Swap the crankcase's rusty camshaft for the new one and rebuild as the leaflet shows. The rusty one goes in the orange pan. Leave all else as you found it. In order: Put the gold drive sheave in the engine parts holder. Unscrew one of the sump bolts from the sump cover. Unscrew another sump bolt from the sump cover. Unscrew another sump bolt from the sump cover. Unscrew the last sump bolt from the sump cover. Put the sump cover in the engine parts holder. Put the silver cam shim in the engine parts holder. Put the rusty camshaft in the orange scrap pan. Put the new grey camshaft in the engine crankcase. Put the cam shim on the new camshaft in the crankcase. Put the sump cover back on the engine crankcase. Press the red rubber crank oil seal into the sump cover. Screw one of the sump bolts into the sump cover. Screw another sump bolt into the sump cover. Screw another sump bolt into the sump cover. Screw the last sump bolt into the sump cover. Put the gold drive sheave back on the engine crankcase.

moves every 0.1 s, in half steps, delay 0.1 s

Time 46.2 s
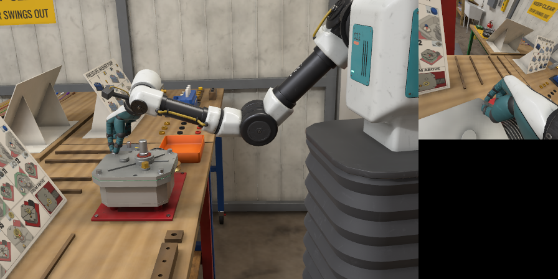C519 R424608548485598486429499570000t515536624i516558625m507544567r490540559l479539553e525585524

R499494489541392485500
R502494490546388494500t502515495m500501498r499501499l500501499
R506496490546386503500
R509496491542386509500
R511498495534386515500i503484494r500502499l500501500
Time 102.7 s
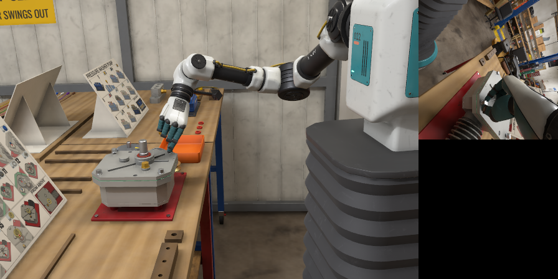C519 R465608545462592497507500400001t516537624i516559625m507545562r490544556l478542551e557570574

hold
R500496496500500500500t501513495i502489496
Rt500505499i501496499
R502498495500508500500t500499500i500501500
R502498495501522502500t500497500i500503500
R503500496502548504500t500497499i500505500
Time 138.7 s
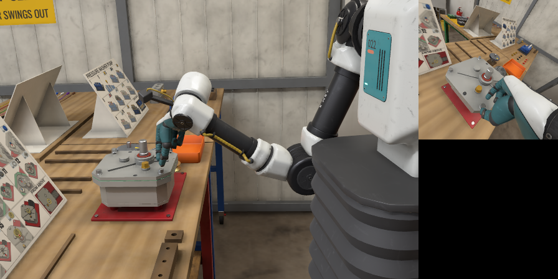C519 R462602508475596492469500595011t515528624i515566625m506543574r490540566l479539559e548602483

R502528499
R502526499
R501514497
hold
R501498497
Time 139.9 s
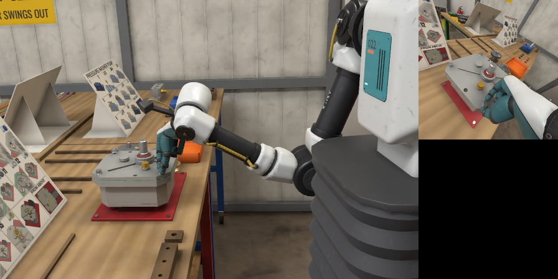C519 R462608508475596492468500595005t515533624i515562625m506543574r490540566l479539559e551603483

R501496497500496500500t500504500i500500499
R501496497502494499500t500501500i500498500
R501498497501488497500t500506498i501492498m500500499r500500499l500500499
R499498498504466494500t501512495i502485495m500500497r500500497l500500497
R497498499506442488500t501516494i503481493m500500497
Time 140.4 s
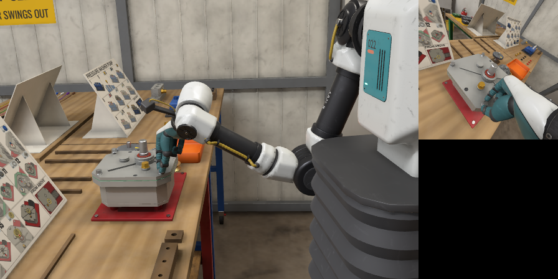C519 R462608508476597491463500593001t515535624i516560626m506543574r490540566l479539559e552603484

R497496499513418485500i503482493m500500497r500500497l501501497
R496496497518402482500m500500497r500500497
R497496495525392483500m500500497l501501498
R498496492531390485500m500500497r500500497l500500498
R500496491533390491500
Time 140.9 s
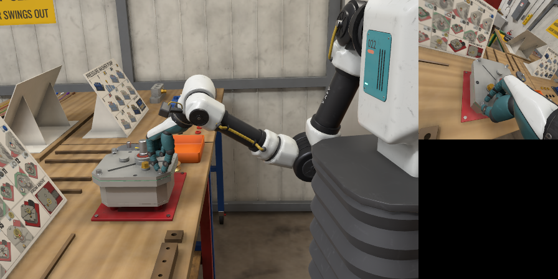C519 R462608509495600493413499549000t516536624i516558625m506544569r490540561l479540555e555601502

R503496492534388497500m500500497r500501497l500500498
R504498494530388503500
R506498495529390508500m500500497r500501498l500501498
R507498497521390512500
R508498498515390513500
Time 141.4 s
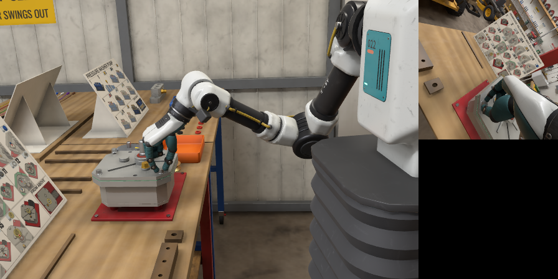C519 R462608508492598518409500459000t516536624i516558625m506544565r490541558l479540552e558593521

R507498501510392511500m500501498r500501499l500501499
R505498502504394509500
R502498504502398504500
R500498504497404499500r499501499
R499498503498424496500
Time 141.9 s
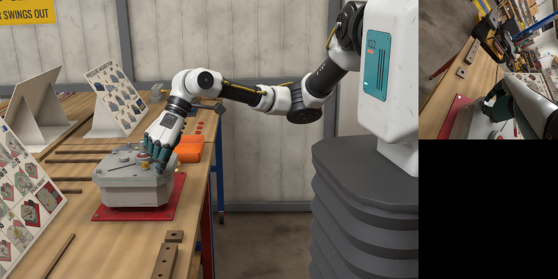C519 R462608509470595506483501401001t515536624i516559625m507545563r490542556l478542551e553577538

R500498500498444496500
R499498498500470496500
hold
hold
hold
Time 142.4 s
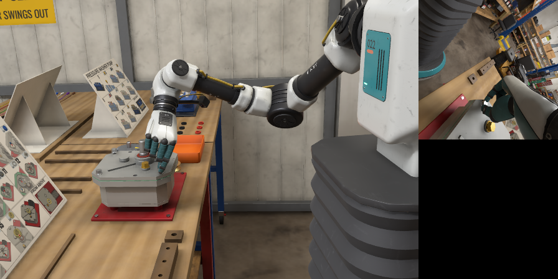C519 R462608509472596495517500401001t516536624i516558625m507545562r489543556l478542551e545578534

R501498497500500500500t500509497i501491497
Rt500501500i500499500
R501498497501508502500t500498500i500502500
R503498496501522502500t500496500i499504500
R503498496500548504500t500495500i500506500m500500502r500499502l500499501
R502498495500572504500t500495500m500499505r500499504l500498504
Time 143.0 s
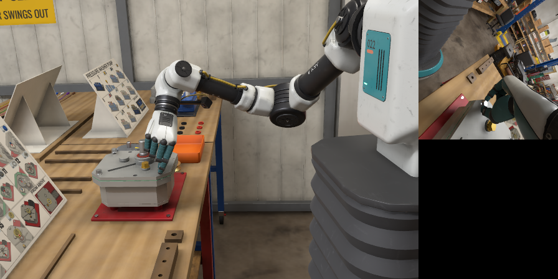C519 R462608509471596498507500400006t515532624i515561625m507545563r489543556l478542551e547578535

R504496494501592502500i500503500m500497506l501497504
R500494491499598498500m500500505r500499506l501499505
R497494490496606495500m500501504
R494496492491610491500m500501504r500501503l500500503
R494496496484614490500m500500502r500500502
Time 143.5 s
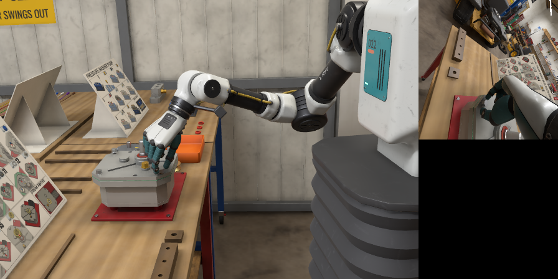C519 R462608508483597518428500430012t515528624i515566625m507544571r490541563l478539557e560586532

R493496499479616488500m500500502r500500502l500500502
R496496502473616491500m499500502
R497498504469616495500r500499501l501500501
R500498504468614502500
R502498504468612507500m500500501
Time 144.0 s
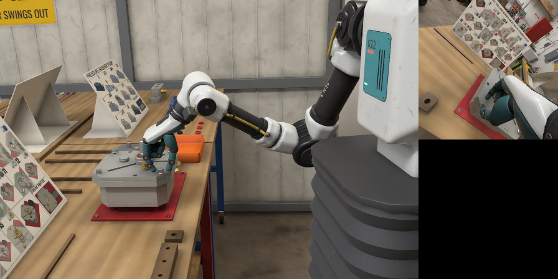C519 R462608509499600501402499519011t515528624i515566625m506544573r490540566l479539559e556599509

R505498502470612512500
R506498499475614517500
R507498497481616520500
R506500495487616520500
R505498493494602516500
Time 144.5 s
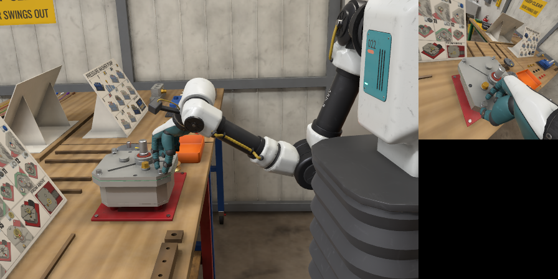C519 R462608509478597490458500591011t515528624i515566625m506544574r490540566l479539559e552603486

R503498492498582510500
R502498495501552506500
hold
R501498497500506500500
hold
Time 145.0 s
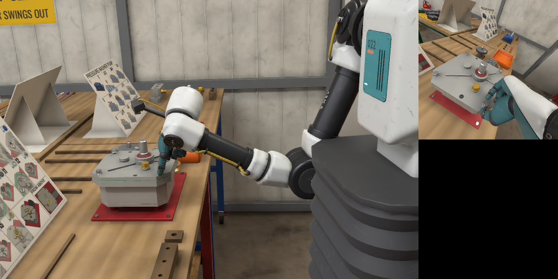C519 R462608509470595500497499600011t515528624i515566625m506544574r490540566l479539559e547602477

R503496496
Rt500505500i500495500
R503498496500498500500
Ri500495500
R502496499500496500500t499504500i500495500
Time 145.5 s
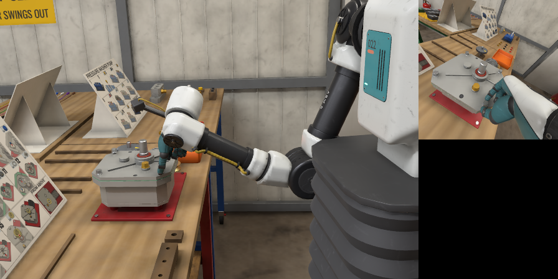C519 R462608508470595499496500600005t515532624i516562626m506544574r490540566l479539559e547602477

R502496499500496500500t500504500i500499500
R501496497500496500500t500504500
R501498497500496500500t500501500i501496499
R501498497500492500500t501507498i502489497m500500498r500500499l500500499
R500498500501478497500t501513495i503482494m500500497r500500497l500500497
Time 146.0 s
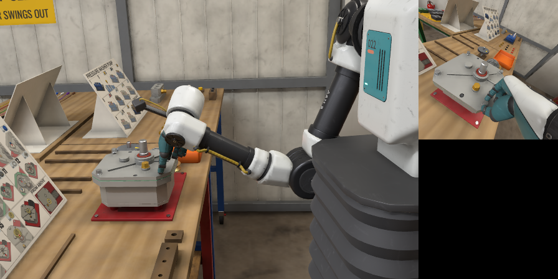C519 R462608508470596498492500600001t515536624i516560626m506544574r490540566l479539559e548602477

R500496500501454493500t502516494i503480493m500500497l501500497
R498496501504428489500m500500497r500500497
R496496500507404483500m500500497r500500497l501501498
R495496498515388480500m500500497l501501498
R496496495523382478500m500500497r500500497l500500498
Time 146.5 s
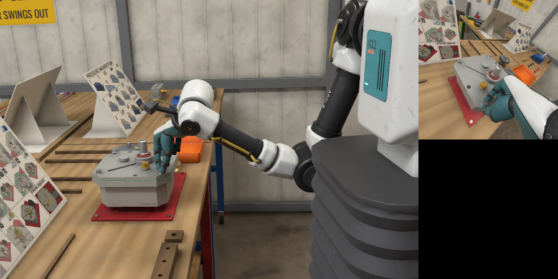C519 R462608509487598489435500576000t515536624i516558626m506544569r490540561l479540555e553602493

R497496493529378482500i503482493m500500497l500500498
R497496490533378486500t501516494m500500497r500501497l500500498
R502498490537378493500
R504498489536380500500m500500497r500501498l500501498
R507498492532378507500
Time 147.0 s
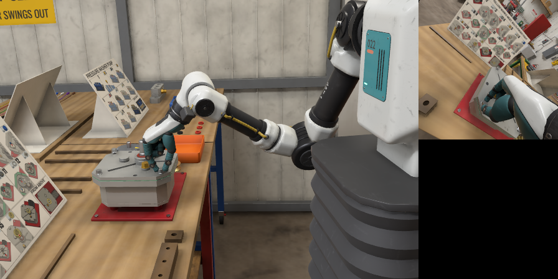C519 R462608509499600510400499495000t515536624i516558626m506544565r490541558l479540552e556598510

R508498494526378512500
R508498498518382514500m500501499r500502499l500501499
R507498501511386513500
R505498502506394508500
R504500503502396504500
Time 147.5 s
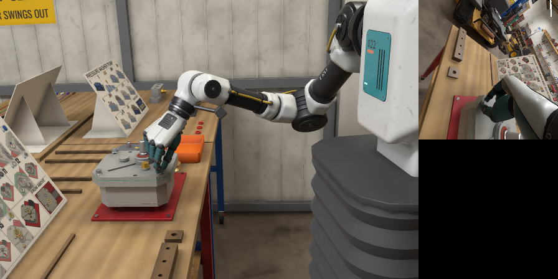C519 R462608508475596515450500413001t515536624i516558626m506545563r490542556l478542551e560582536

R502498504499402498500
R501498502498420496500
R500498500498442496500
R501498497498468496500
hold
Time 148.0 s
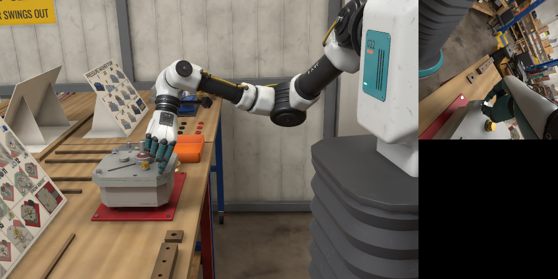C519 R462608509471596496514500401001t515536624i516558626m506545563r490543556l478542551e547578535

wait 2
Rt501509497i501491497
R501498497t501500500i500499500
R501498497501508502500t500498500i500502500
R501498497501520502500t500496500i499504500
R503498496502548504500t500494500i499508500m500500502r500499502l500499501
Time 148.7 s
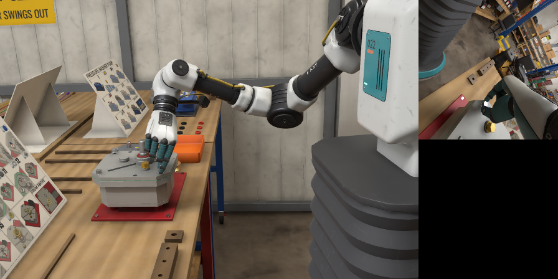C519 R462608508472596495515500401004t515533624i516559626m506545563r490543556l478542551e545578534

R503496496500574504500m500498507r500497503l501498505
R504496494499592503500t500498500i500503500m500499504r500498506l500499504
R500494491498598501500m500498505r500499504l501498504
R497496490496604495500m500499504r500500503l501499504
R494496492491610491500m500499504r500500502l501499504
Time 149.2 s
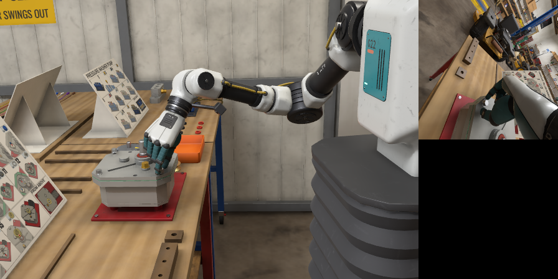C519 R463608509474596513457500410012t515528624i515566626m506544568r490540561l478540555e559579539

R491496495485612487500r500500502
R492494497479614488500m500500502r500500502
R494496501473616491500m500501502r500500502
R497496504471616494500l500500501
R500496504468616502500r500500501
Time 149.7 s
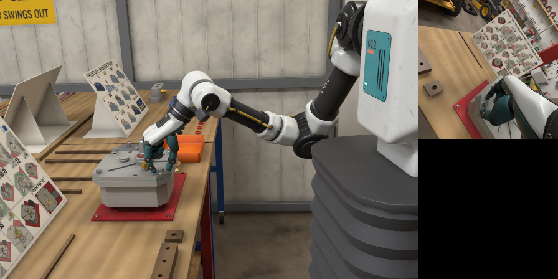C519 R462608508497599511402499480011t515528624i515566626m507543573r490540565l479539559e557595517

R502496504469614509500
R505498502471614514500
R507498501475614517500
R507498497481614520500
R506500495487612520500
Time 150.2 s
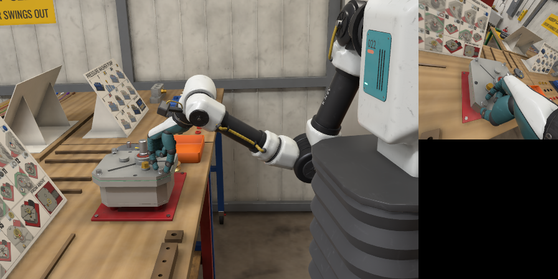C519 R462608509486598488435500576011t515528624i515566626m507543574r491540565l479539560e553603491

R504498494493602517500
R504498494497584512500
R502496495501552506500
R500498496501524502500
hold
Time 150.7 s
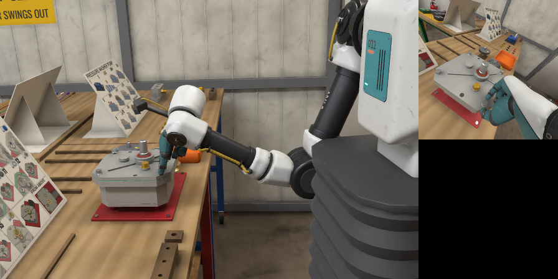C519 R463608508470595498494500600011t515528624i515565626m507543574r491540566l479539560e548602477

hold
hold
R503496496500498500500t500505500i500494500
R501496497499496498500
R502496499i501493500
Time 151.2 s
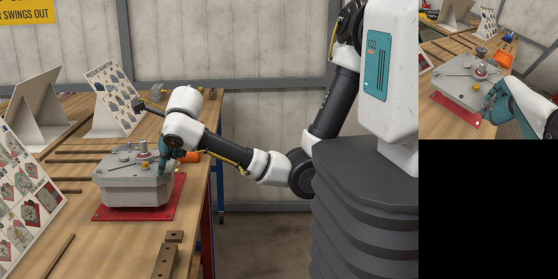C519 R462608508470595499497500600009t515529624i515564626m507543574r491540566l479539560e547602476

R502496499500496500500t500504500i500498499
R502498499500496500500t500504500
R501498497500494500500t500504500
R501496497502492499500t500501500i500497500
R502496499502486499500t501506498i502491498m500500499r500500499l500501499
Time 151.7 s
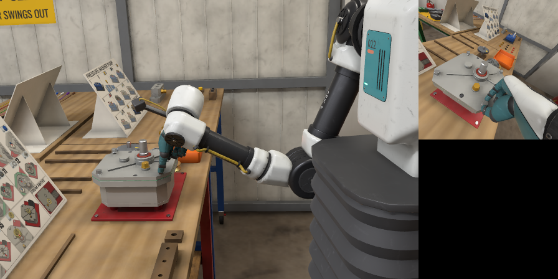C519 R462608508471596498493501600002t515535625i515561626m506543574r491540566l479539560e547602477

R500496500502464495500t501512496i502484495m500500497r500500497l501500497
R498496501502438490500t501516494i503481493l501500497
R498496501506410486500i503483493m500500497r500500497l501500497
R497496499513390480500t501516494i503482493m500500497r500500497l500500497
R496494497521380479500t502516494m500500497
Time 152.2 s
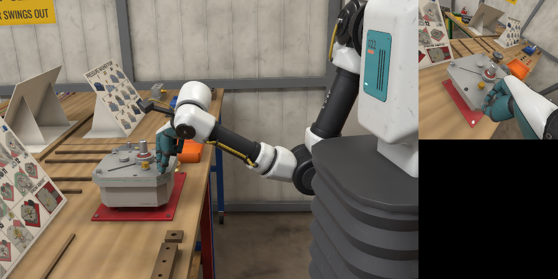C519 R462608509479597490457500590000t515536624i516559626m507544571r491540562l479539557e552603486

R495494494525378479500m500500497r499500497l500500498
R498496492532380484500m500500497l500501498
R500496491536380491500
R502496490535380499500m500500497r500501498l500501498
R505496491533378504500
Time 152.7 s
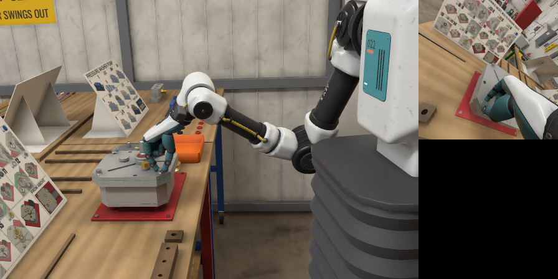C519 R462608509500600505401500511000t516537624i516559625m507544567r490540558l479540553e555599509

R508498494528380511500
R509498496520378515500m500501498r500502499l500501499
R508498498512386512500
R507498501507390510500
R504498503503396505500
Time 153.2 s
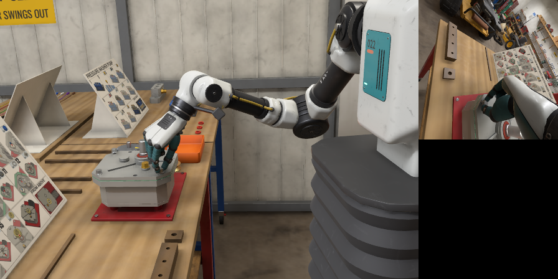C519 R462608508478596518438501421000t515537624i516559625m507545563r490542556l478541551e560583535

R502498504498398501500
R501496502498412496500
R500496500497434495500
R502496499498462496500
R503496496499482498500
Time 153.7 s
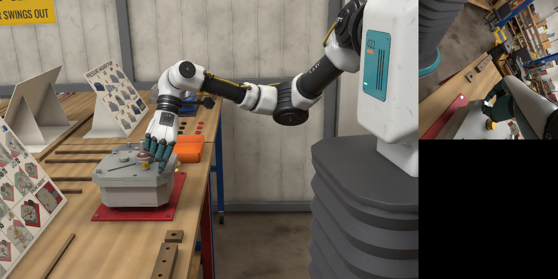C519 R462608509471596497510500400001t515536624i516558625m507545563r490542556l478541551e548578536

R503496496
hold
hold
Rt501511496i502489496
Rt500503499i500497499
R504496498501510502500t500499500i500502500
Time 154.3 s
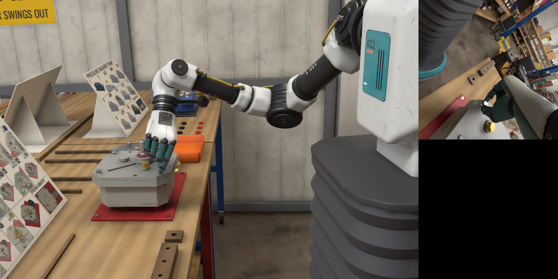C519 R462608509472596494518499402001t515535624i516558625m507545563r490542556l478541551e545578534

R504496498501522502500t500497500i499504500
R503498496502548504500t500495500i499506500m500500501r500500501l500500501
R502498495500574504500t500495500i499505500m500498504r500500503l500500503
R503498492501592502500m500497505r500499503l500499503
R500496491499598498500i500501500m499500505r500498507l501498505
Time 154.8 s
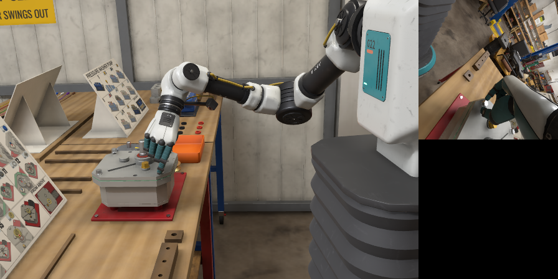C519 R462608509471596504488501401009t515530624i515564625m507544564r490542558l478541552e553577539

R497496490496606495500m499500504r500499505l501499503
R495494494491610491500m500500503r500499504l500500503
R494496496486614489500m500500502r500500502l500500502
R493496499479614488500m500500502r500500502
R494498501473616491500m500500502
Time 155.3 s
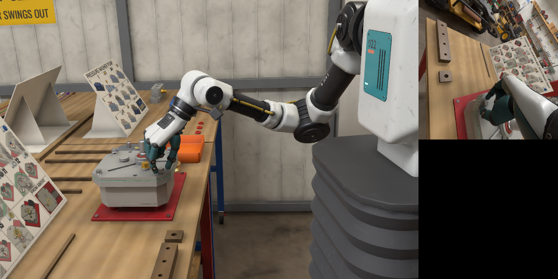C519 R463607508488598518416500445011t515528624i515565625m506543570r490540565l478540558e560590527

R497496504471614494500m500500502l501500501
R500496504468616502500m500500502
R502496504468616507500m500501502
R505498502470616512500
R506498499475614517500
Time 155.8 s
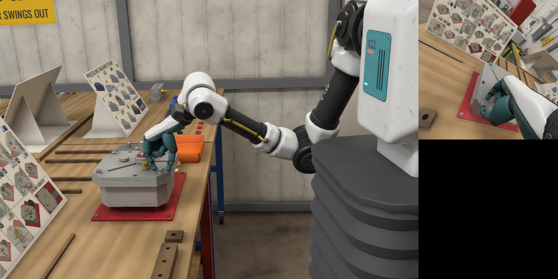C519 R462607509496600493411500546011t515528624i515565625m506543574r490540566l479540559e554601501

R507500497483614519500
R506500495487612520500
R505498493494602516500
R504498494499582512500
R502498495501554506500
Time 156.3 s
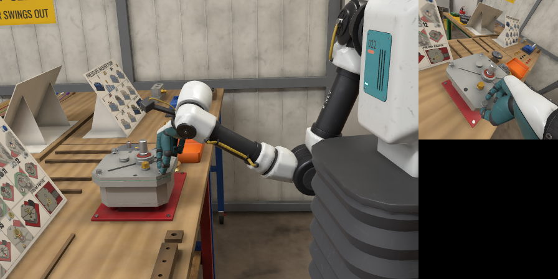C519 R463607508474596492473501596011t515528624i515565625m506543574r490540566l479540559e550603482

hold
R502498499500506500500
hold
hold
R501496497500498500500t500505500i500495500
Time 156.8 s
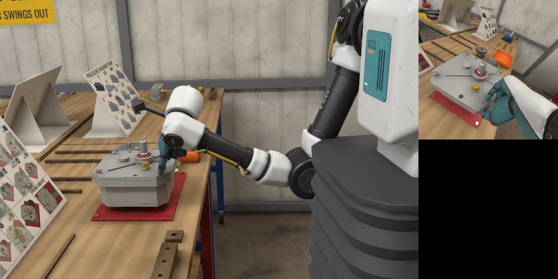C519 R463608508470595499497500600011t515528624i515565625m506543574r490540566l479540559e547602477

hold
R501496497500496500500t500505500i501495500
Rt500504500i501494500
R501498497500496500500t500504500i500499500
R501498497500496500500t500504500
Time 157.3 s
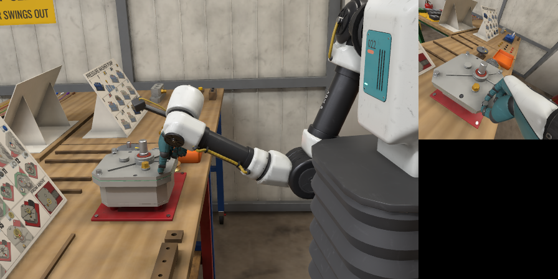C519 R462608508470595498495500600003t515534624i516561626m506543574r490540566l479540559e547602477

R501498497501492497500t500503499i501494498
R501498497501484497500t501508497i502486496m500500498r500500498l500500499
R500498500502462495500t501514494i503480493m500500497r500500497l500500497
R498496501503436492500t501515494i503480492m500500497
R498496501506410486500i503481493m500500497r500500497l500500498
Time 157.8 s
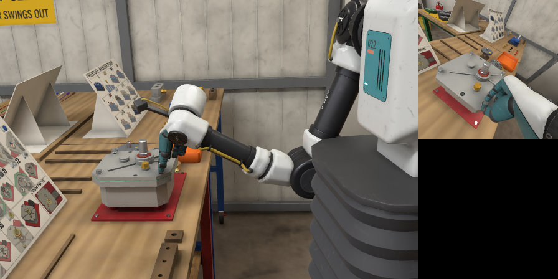C519 R462608509474596494477500597000t515536624i516559626m507544572r490540564l479540557e550603482

R496496500513392480500m500500497r500500497l501500498
R496496495520382477500m500500497l501501498
R497496493525380479500m500500497r500500497l500501498
R498496492531380485500
R500496491535378490500m500500497r500501497l500500498
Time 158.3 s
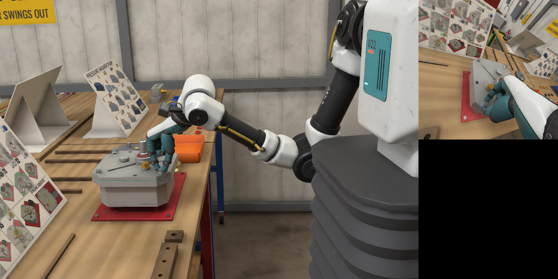C519 R462608509496600494413500549000t515536624i516558626m507544568r490540560l479541554e554601501

R504496489537378498500
R505498491533380504500m500500497l500501498
R508498494528378511500r499501499
R509498496520380515500
R509498500513384514500m500501499r499501499
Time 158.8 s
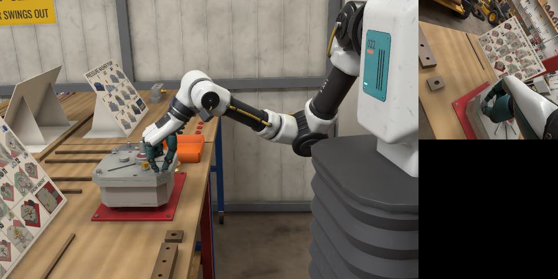C519 R462607508490598519412500452000t515536624i516558626m507544564r490541557l478541552e559592524

R507498501507390510500
R504498505502394504500
R502498504500398500500
R501498502498414496500
R500498500498434496500
